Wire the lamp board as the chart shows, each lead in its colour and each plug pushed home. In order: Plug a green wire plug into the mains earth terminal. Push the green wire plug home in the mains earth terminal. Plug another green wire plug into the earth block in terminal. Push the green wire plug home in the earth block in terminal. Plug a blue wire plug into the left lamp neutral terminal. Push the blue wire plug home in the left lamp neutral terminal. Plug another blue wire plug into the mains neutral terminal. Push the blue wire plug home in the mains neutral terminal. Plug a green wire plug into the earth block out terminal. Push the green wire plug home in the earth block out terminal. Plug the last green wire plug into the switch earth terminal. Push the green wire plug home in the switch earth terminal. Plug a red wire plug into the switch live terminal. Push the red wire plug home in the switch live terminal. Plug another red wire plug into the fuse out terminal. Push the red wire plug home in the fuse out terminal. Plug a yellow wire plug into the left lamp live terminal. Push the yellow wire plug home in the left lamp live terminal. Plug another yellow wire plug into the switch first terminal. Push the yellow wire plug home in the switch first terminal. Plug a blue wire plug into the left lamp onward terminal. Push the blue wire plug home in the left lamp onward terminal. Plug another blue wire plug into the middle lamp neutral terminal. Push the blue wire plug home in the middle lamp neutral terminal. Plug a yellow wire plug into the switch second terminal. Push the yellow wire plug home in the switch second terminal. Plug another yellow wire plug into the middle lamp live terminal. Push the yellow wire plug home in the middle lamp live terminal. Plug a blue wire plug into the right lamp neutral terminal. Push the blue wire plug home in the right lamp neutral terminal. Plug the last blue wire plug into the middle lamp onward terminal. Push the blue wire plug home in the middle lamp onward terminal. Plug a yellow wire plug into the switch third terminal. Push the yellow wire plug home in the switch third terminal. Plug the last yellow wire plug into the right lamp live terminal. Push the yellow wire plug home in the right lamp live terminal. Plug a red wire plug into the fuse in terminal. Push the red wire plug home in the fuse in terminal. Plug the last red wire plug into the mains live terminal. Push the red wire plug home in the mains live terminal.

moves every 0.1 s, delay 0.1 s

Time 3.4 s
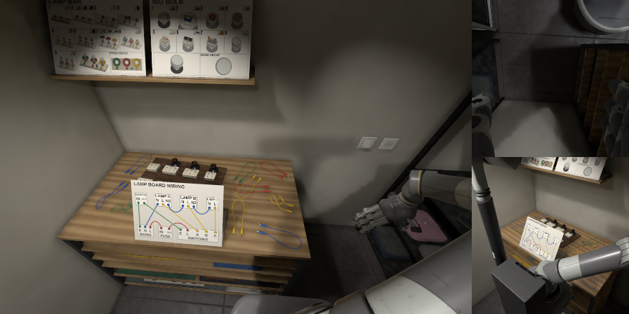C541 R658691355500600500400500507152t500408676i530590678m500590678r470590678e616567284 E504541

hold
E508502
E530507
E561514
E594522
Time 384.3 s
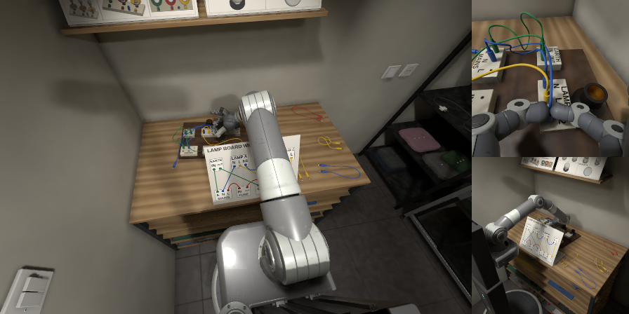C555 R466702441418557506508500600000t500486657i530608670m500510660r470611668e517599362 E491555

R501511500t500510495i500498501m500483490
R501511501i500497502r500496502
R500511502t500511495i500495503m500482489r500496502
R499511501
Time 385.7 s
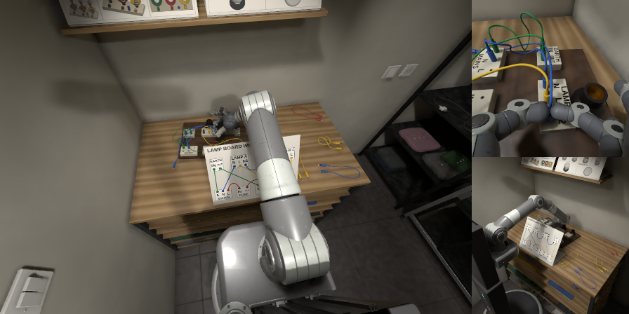C555 R466702441418557506508500600000t500487657i530596675m500510660r470596675e517599362 E491555

R498498500t500495501i500521487m500506500r500521487
R498495500t500494501i500514490m500507500r500516489
R498492499m500506501r500510492
R500495499t500498501i500506495m500502501r500506495
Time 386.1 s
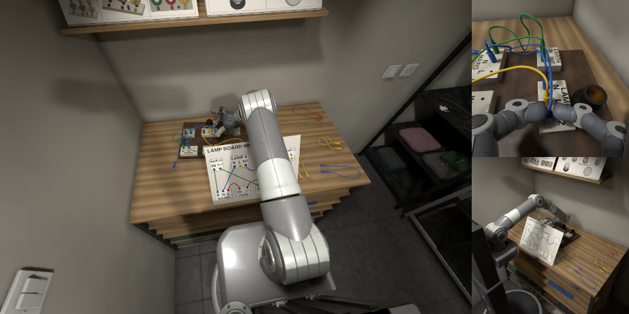C555 R466701441418557506507500600008t500483657i530618663m500514659r470618662e517597361 E491555

R500498500i500505495
hold
Ri500503497r500501499
Ri500503497
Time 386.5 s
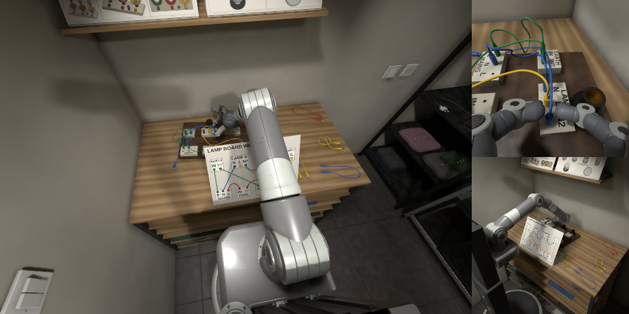C555 R466700440418557506507500600012t500481658i530621660m500517660r470624657e517596361 E491555

Ri500503497
Rt500505500i500504497m500495500
hold
Rt500505500m500494500
Rt500504500m500494500
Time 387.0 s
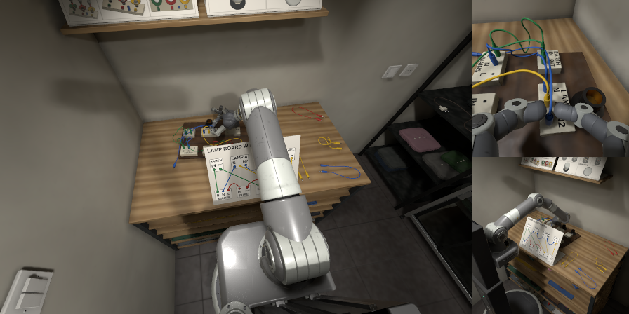C555 R466700440418557506507500600006t500484658i530623659m500513661r470625657e517596361 E491555

Rt500504500m500494500
Rt500504499m500494499
R500501500t500505499m500497499
R500504500t500503497i500499501m500494496r500499501
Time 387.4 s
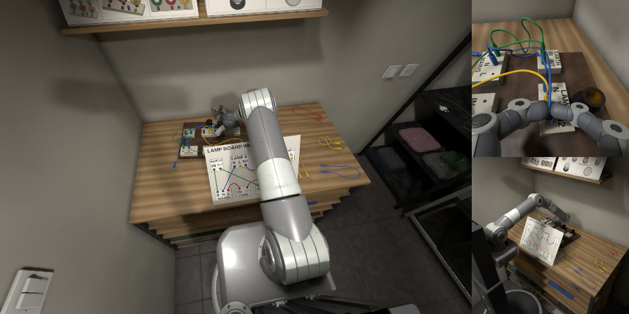C555 R466700441418557506507500600000t500487659i530625657m500509661r470625657e517596361 E491555

R500505500t500508494i500495504m500486491r500494505
R500506500t500512492i500493506m500479487r500493506
R500508499t500513492i500493506m500479487r500492506e496506501
R500509498t500511494i500492506m500482489r500492506
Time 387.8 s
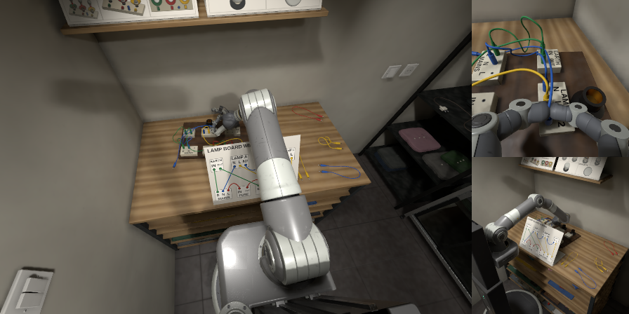C555 R466701441418557506507500600000t500489657i530621660m500506659r470620660e517597361 E491555

R500510498t500508496i500492506m500486493r500492506
R500512500t500506497i500492506m500490495r500492505
R500514500t500504498i500494504m500493497r500492505
R500514499t500502500i500499501m500497499r500497502
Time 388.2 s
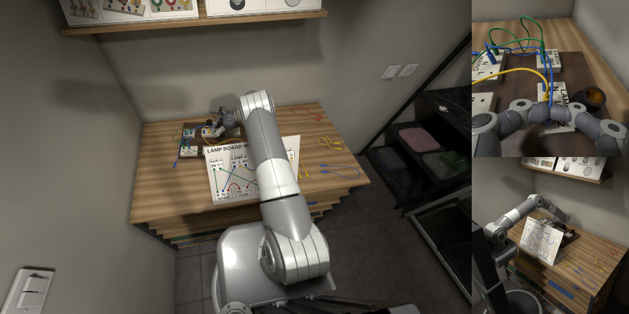C555 R466701442418557506508500600000t500489656i530612667m500506658r470611667e516599362 E491555

R500515499i500503497r500503498
Rr500506496
Ri500504496r500506496
hold
